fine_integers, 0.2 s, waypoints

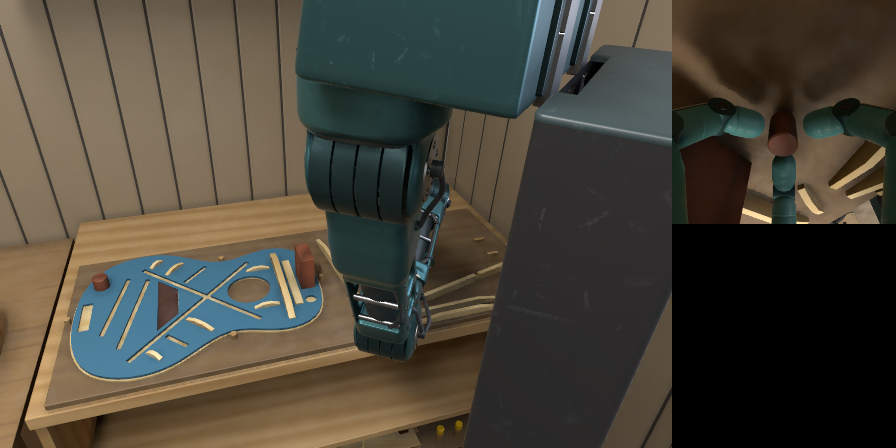R 232 -405 25, 0 0 -100, -86 51 0, 32, tips 0 -25 137, 21 12 137, -21 12 137. Base. Camera -124 366 665, 47 -71 -52, -83 -56 0
23211,-40472,2547,15476,-27302,-23,3223,0,-2455,13703,2111,1219,13660,-2106,1216,13650,0,0,0

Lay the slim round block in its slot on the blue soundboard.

23225,-40482,2527,15479,-27299,-8,2868,0,-2155,13703,1811,1119,13660,-1907,1116,13650,5,1,-3
